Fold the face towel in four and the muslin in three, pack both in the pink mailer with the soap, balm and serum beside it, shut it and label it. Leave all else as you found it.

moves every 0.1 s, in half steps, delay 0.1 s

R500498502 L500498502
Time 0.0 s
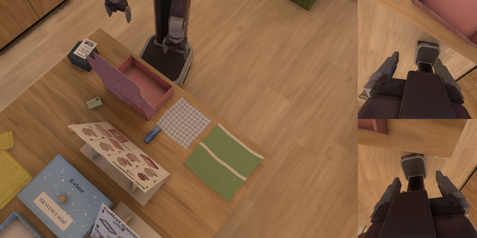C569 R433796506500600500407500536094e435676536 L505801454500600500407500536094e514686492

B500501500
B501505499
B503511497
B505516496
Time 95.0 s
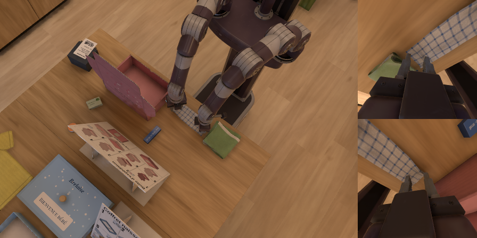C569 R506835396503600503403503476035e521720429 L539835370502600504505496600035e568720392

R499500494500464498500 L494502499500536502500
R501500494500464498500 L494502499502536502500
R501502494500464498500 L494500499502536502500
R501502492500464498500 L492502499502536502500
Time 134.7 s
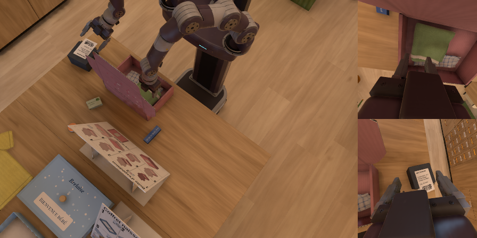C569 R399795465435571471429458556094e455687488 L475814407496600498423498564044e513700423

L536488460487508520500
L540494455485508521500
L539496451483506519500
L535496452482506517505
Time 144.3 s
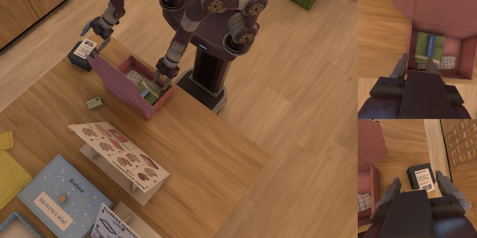C569 R400795465435571471429458556094e455688489 L487803411463586464426496567050e534691440

Re497498496 L586478442500494498500e551474474
Re502502500 L584484442500494498500e542476473
L584488442498490498500
L582492443497486496500
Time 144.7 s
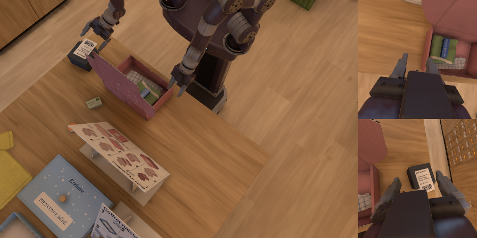C569 R400795465435571471429457556094e455687488 L503799401464586463424496565050e547685434

L582496443499484496500
L582496441499484496500
L578496441497484496500
L573498448497486496500
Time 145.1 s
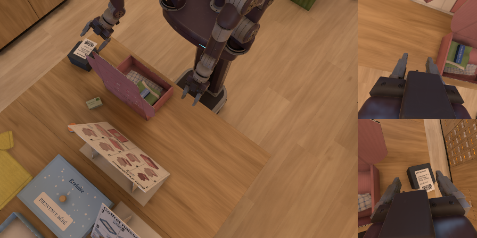C569 R400795465435571471429457556094e455687488 L519797389469586460418497557050e557684432

L560498456497488496500
L547500466499490496500
L531500477
L517498489498496498500
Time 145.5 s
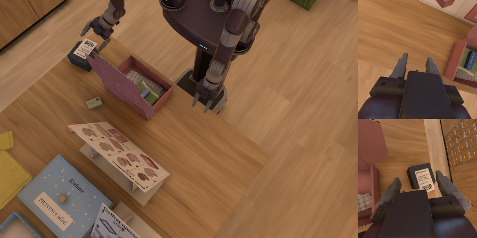C569 R400795464435571471429457556094e455687488 L532797380475587457414499550050e561684428

L508498497
hold
hold
B501497502
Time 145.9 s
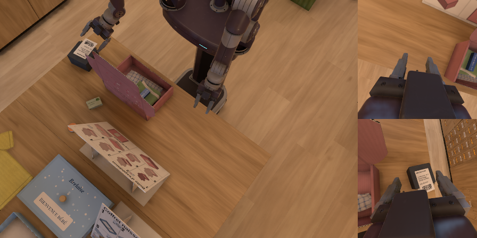C569 R400795465435571471429457556094e455687488 L533797379476587456413500549050e562684428

B503490506
B506480513
B510469521
B513458527
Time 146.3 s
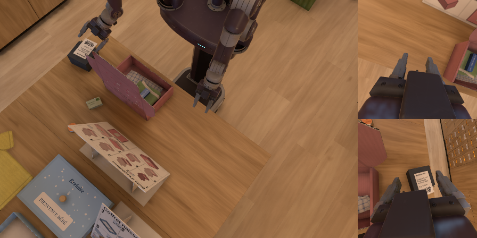C569 R396794462436570470428457554094e451687488 L532797380477587456411500546050e559684430

B516450532
B518444537
B520439541
B521437542
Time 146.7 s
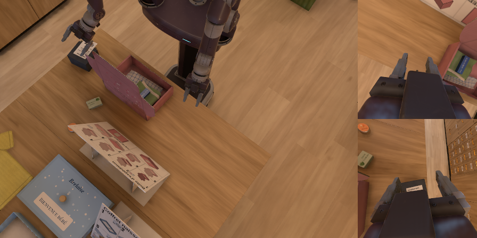C569 R379795457439571464423457548094e431687487 L522797387481587454408500539050e544684438

B521437542
B520438541
B519441539
B518446536
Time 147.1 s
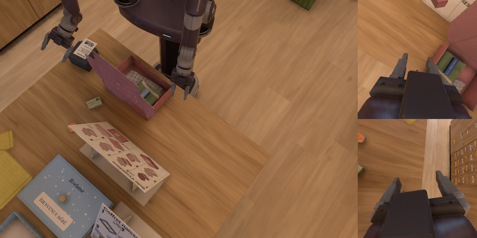C569 R355795445445571456417458536094e405687482 L506797395488587452403501526050e524684448

B515453531
B512462525
B509472519
B505482512
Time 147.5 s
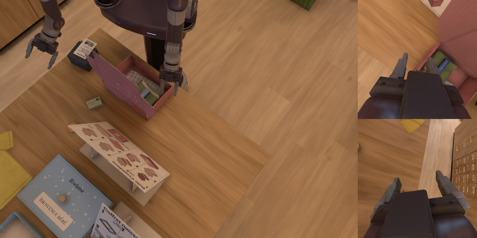C569 R341795435449571452414458529094e387687476 L496797398492587451401501517050e508684454

hold
hold
hold
hold
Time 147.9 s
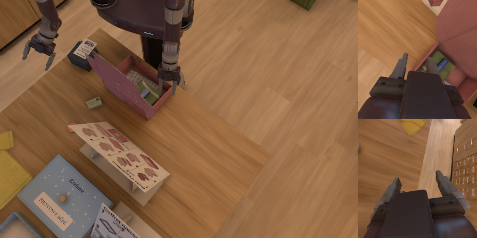C569 R339795433449571451414457528094e383687475 L495797399493587451401501516050e504684455

hold
hold
hold
hold
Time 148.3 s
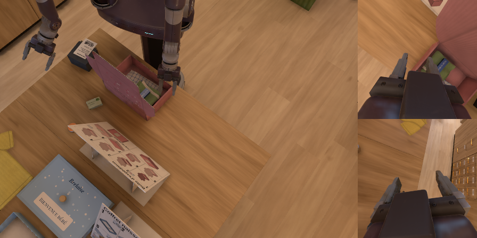C569 R339795433449571451414457528094e383687475 L494797399493587451401501516050e504684455

R504498501
R510498496503500495500
R519500493507498491500
R531500489512496484500
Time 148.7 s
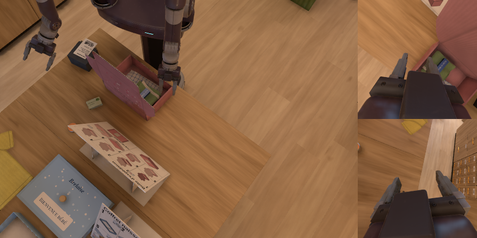C569 R340795433450572452413458527094e383687475 L495797399493587451401500516050e504684455

R540500486515496479500
R546502485519496477500
R550504482520494475500
R552506480523490476500
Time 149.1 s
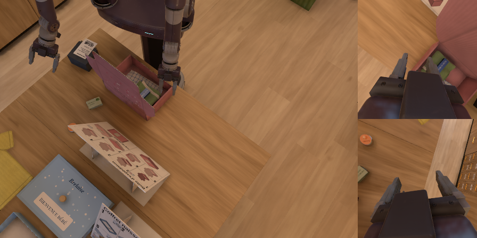C569 R348796430462583459408468521094e387683473 L495797399493587451401501516050e504684455

R553508478523486478500
R553508476524484482500
R551510476524482484496
R555514473526480486500
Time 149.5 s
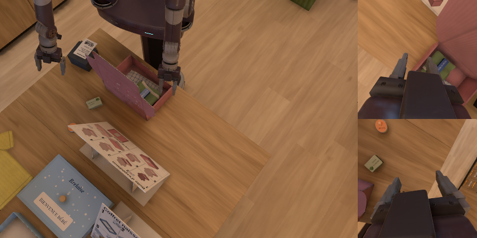C569 R360798425481594473402482506094e390683469 L495797399493587451401501516050e504684455

R557516473524480486500
R561520474520478487500
R568524471518474487500
R576534466517472489500
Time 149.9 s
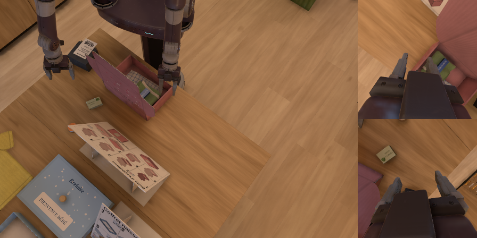C569 R372802419493599488401491488090e393686461 L495797399493587451401501516050e504684455

R581542463513470492503
R578548466507472495500
R568550467503476495500
R560556472499480496495
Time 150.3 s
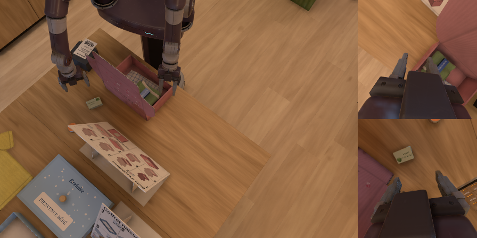C569 R388811411499600497406498467093e399694450 L495797399493587451401501516050e504684455

R551558476497482496500
R540548484495488497500
R529534489495492497500
R516518496498496498500
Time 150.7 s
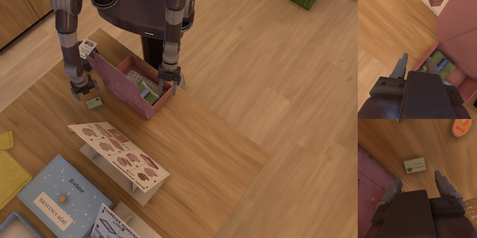C569 R398823406502600496410500457088e404704443 L495797399493587451401500516050e504684455

hold
hold
hold
hold
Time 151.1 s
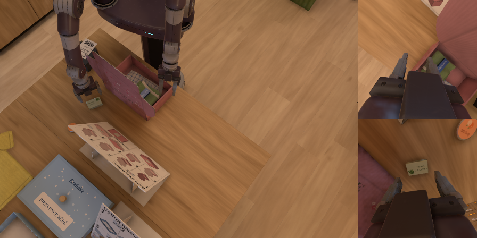C569 R400824406502600496410500456088e405706442 L495797399493587451401500516050e504684455

R498508500
R498522500
R500538500
R502550502
